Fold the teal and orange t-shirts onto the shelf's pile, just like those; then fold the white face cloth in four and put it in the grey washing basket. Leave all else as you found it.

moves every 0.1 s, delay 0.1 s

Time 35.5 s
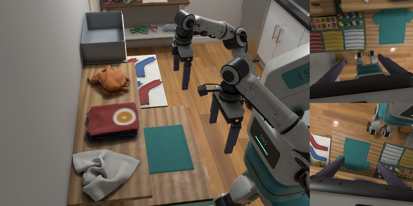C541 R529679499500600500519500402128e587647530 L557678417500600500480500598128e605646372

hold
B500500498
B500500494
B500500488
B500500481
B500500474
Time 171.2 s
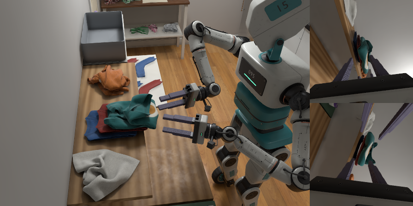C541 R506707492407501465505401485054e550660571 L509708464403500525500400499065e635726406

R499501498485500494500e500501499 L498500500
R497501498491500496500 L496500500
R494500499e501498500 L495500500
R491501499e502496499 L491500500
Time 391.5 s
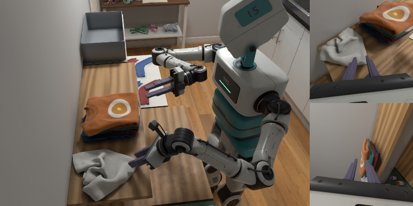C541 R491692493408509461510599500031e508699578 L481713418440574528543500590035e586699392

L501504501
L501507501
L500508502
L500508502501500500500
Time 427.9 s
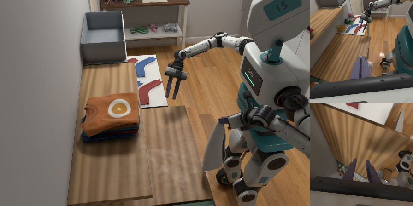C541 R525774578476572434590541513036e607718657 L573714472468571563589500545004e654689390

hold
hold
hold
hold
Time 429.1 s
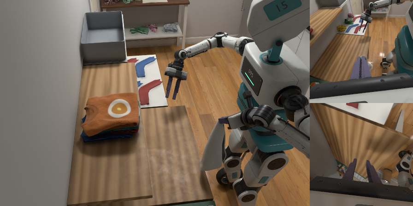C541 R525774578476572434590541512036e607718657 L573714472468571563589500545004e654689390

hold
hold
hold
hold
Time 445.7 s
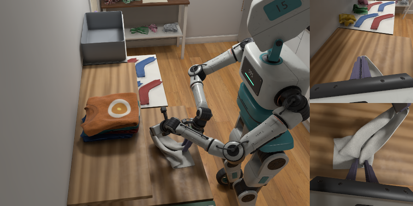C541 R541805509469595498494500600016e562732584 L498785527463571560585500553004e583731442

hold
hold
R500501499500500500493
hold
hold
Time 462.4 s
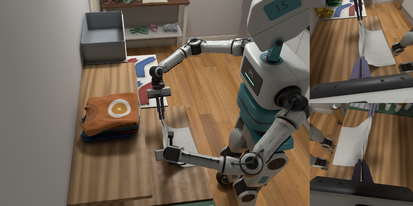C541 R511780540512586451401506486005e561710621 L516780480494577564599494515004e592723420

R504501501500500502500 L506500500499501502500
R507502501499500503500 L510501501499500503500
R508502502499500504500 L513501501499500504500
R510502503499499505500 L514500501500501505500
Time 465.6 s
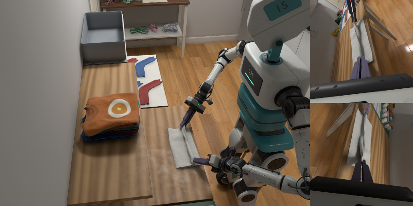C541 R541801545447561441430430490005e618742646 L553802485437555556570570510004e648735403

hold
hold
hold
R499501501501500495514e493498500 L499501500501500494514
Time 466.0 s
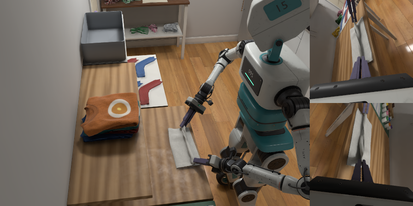C541 R541801545447561441430430491005e618742645 L554802485437554556570571510004e649735403

R498502501502500489506e485497499 L498502500502500489508
R497503501502500487500 L497502499502500487500
R498503500502500487500 L499502499502500487513
R498502500502499488497 L499502499502500487500
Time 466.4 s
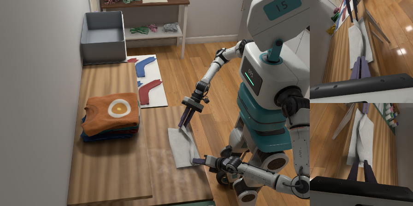C541 R540802545459571443418444489012e610740645 L553803485448563557581557512012e639729400

R498502499502499487510 L499501499501500487511
R498502500502500487500 L499501500501500487500
R498501499502500488516 L499501500502500487505
R499501500502500487500 L499501500502500487500e483495501
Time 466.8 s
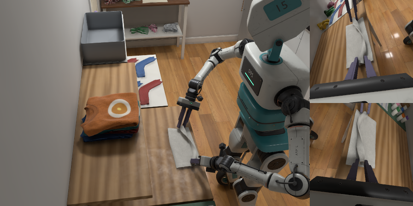C541 R539803545473579445409461487028e601739642 L553804485461571559591539514028e631727399

R499501500502500487506 L499501500502500487506
R498501500502500487500 L499501499502500487500
R498501499502500487505 L500500499502500487506
R498501499502500488500 L499500500502500488500
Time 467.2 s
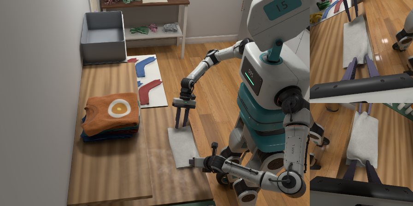C541 R538804545490585448403481486039e594739638 L553804484476575561597519515040e625726401

R499501500502500489500 L499500500502500488500
R503501501501500493500 L503501500501500492500
R508501501501500497500 L507501501
R514500502 L513501502
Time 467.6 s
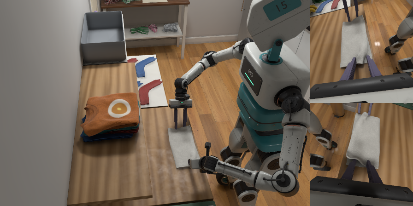C541 R540804545500586449401492486039e590740635 L554804485485577562599508515040e622727402

R518499502500500500500 L515501502500500500500
R520501503 L517501503
R520501504500500499500 L518501503500500499500
R519501503 L517501503
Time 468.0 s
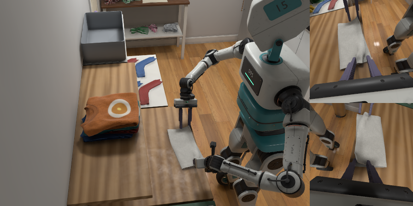C541 R549804546501586449401493486039e595738639 L562805486485577562599507515040e626726400

R517500503 L515500502
R516500503500500499500 L514500502501500499500
R515500503 L512501501
R512500502500499499500 L509501501500501499500
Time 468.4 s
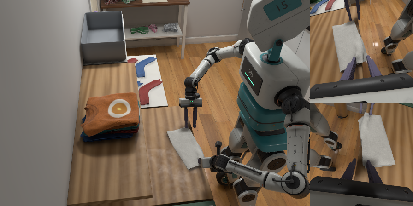C541 R555804548501586449401493486039e598737643 L568805487485576563599506515040e630724399

R509500502 L507500501
R507500501500500499500 L504499500500500499500
R505499500 L502498500
R503494501 L501494500500500500500
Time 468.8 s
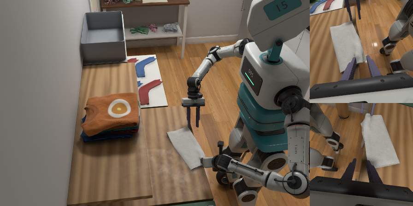C541 R559804548502586449401494486039e600736644 L570804487487577563599505515040e630724398

R502490501500500501500 L500490500500500501500
R502485501 L500486499
R502483501500500501500 L500482499500500501500
R501481500 L500481499
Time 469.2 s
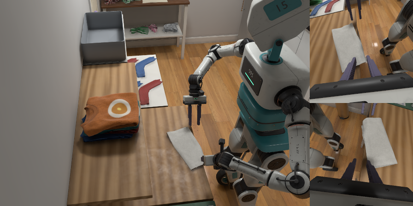C541 R560798549501586450401493486039e600733646 L570798486485577563599506515040e632721397

R500482500500500501500 L500482500500500501500
R500486500 L500486500500500501500
R500491500 L500491500
R500495500 L499496500
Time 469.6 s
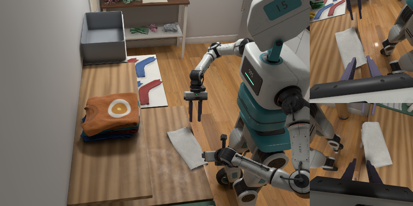C541 R560792549500586450401492486039e599731647 L570792486484577562599508515040e633718395

hold
hold
hold
R499500500500502500500 L501499498500499500500
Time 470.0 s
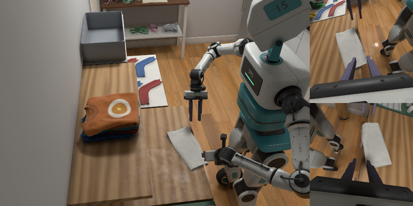C541 R560791549500586450401492486039e599731647 L570792486484576563599508515040e633718395

R498498500501504500500 L501497496500497500500
R496497500502507499500 L502495492499495499500
R493496499502510498500 L503493489499493499500
R492496498503512497500 L502492487499492499500
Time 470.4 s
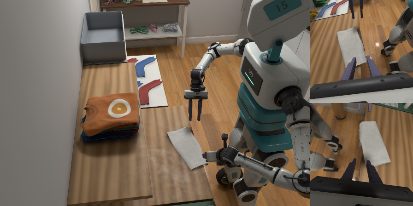C541 R557790549496588452400495499039e598732646 L571789482480577560597507524040e636714394

R492497498503513497500 L503492486499491498500
R492497498503513498500 L503492486499491498500
R492497498503513498500 L502492485500491498500
R491498497504513497500 L502492485500491498500
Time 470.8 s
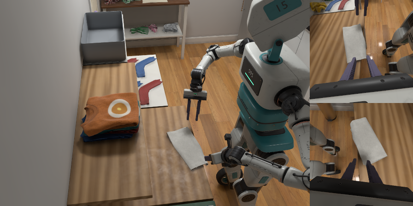C541 R554789548491590457401498516039e596734643 L572786476474579556593505536040e642708391

R491499497504513497500 L502493485499491498500
R491500497503513497500 L501493484499491499500
R491500497503513497500 L502493484499492499500
R490499496504513498500 L502494485499491498500
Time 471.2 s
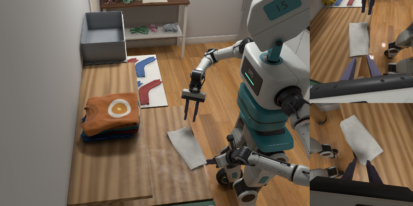C541 R550788547487593464407501536039e592738637 L572783469469580551588503548040e647701390

R490499496504513498500 L502494485499491498500
R491500497503513497500 L502493484499491498500
R491501497503513497500 L502493484499490498500
R491503497503513498500 L501494483499490498500
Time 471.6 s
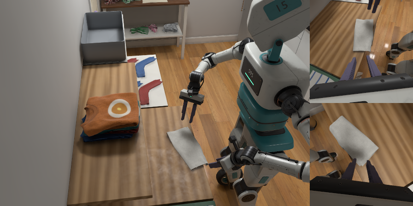C541 R546788545485595472416503554039e587742630 L573780462464582545579502561040e652695390

R491504496504513498500 L500495483499490498500
R491506495504513497500 L500495483499489498500
R491508494503513497500 L500495482499489498500
R490510495503513498500 L500495482499489498500
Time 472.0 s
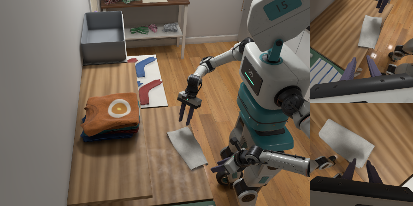C541 R542791543484597480429503570039e583745622 L573777455460584537568500573040e656689391

R490511495503513498500 L500495482499489498500
R490512494503512498500 L500495482499489498500
R490513493504512497500 L499495482498489498500
R491513493503512497500 L499496482499490498500
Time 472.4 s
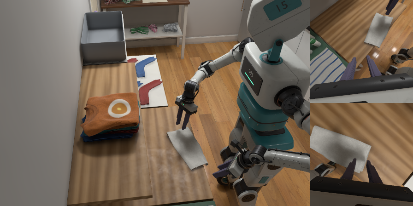C541 R537797541486598489444501583039e581747613 L573775447457586528555500584040e660684391

R492512494503511498503 L499497483499491499500e508497502
R494509495502508499500 L499498487499493499500
R496505496501506500500e496499493 L499498492500495499500
hold
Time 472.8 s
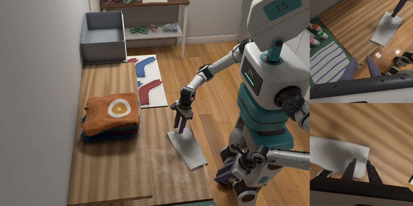C541 R535801539487599494456500590043e579748607 L573774441455587523545500589040e662683392

R499501500500500500495 L500500499
hold
R500500500500500500500
hold
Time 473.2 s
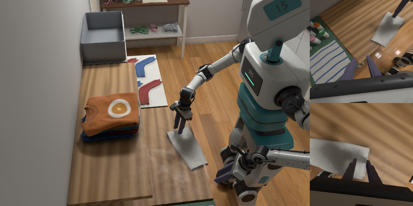C541 R534801539487599494456500590038e578748607 L573774441455587523545500589040e662683392

hold
R500501499
R500503499
R500506499
R500508498
R500508497
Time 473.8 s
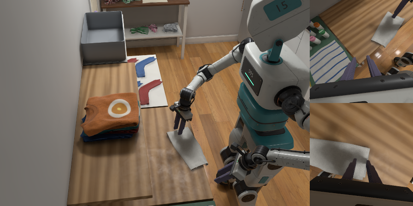C541 R534803538487599494456500590038e579749607 L573774441455587523545500589040e662683392

R500508498
R501506499
R501504499
hold
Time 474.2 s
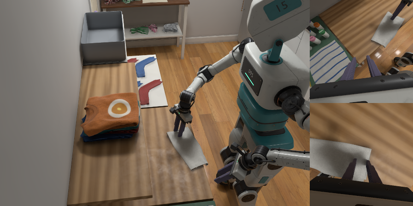C541 R535806537487599494456500590038e579749606 L573774441455587523545500589040e662683392

hold
hold
R500501500
R500502500
R500503500
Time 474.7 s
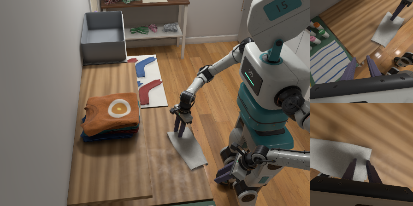C541 R535806537487599494456500590038e579749606 L573774441455587523545500589040e662683392

R500504500
hold
R500503500
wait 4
R500503500500500500493
hold
hold
R500503500500501499504
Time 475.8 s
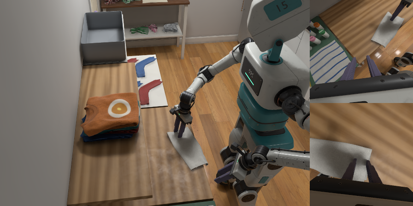C541 R535807537487599494456500590038e580749606 L573774441455587523545500589040e662683392

hold
R500503501500500500500
R500503500500500500493
R501503499500500500500
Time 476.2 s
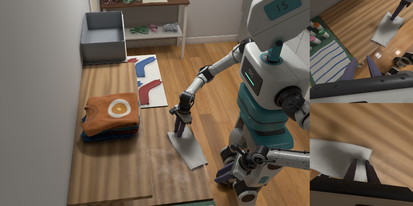C541 R535807537487599493457500590031e579749606 L573774441455587523545500589040e662683392

R502503498500500500490
R502503497
R502503497500500500490
R503504497
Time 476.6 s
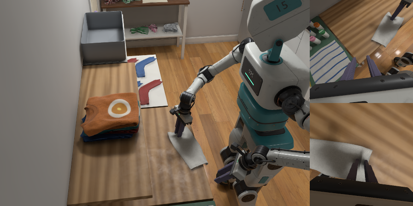C541 R535807536487599493457500590014e579750605 L573774441455587523545500589040e662683392

R502503498500500500495
R503503497
R502504497
R503503496
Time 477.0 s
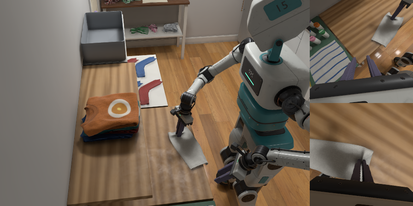C541 R535807535487599493457500590007e580750605 L573774441455587523545500589040e662683392

R503503496
R503504496
R502503497
hold
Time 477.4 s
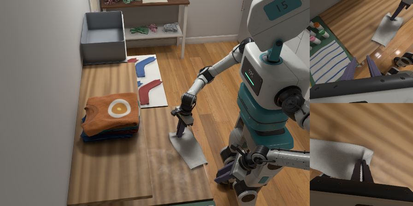C541 R536807534486599493457500590007e579750604 L573774441455587523545500589040e662683392

hold
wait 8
R500500500500500500500
hold
hold
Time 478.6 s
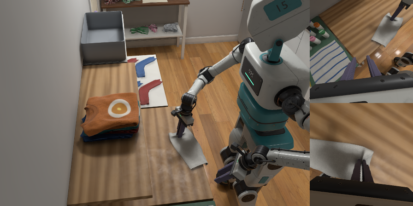C541 R536807534486599494457500590007e579750604 L573774441455587523545500589040e662683392

hold
R500500500
hold
hold
hold
R500501500500500500510
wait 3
